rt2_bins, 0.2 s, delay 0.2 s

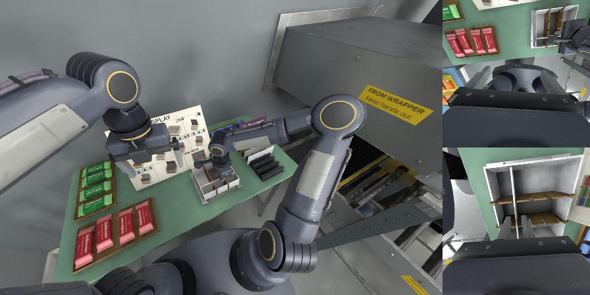R 375 -111 946, 0 0 -100, 98 19 0, 22. L 300 81 1211, 0 0 -100, 0 -100 0, 110. Base. Camera 47 -22 1533, 64 -18 -75, -27 -96 0

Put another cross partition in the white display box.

0 138 102 134 128 128 128 203 128 128 128 128 128 128 0 128 128 128
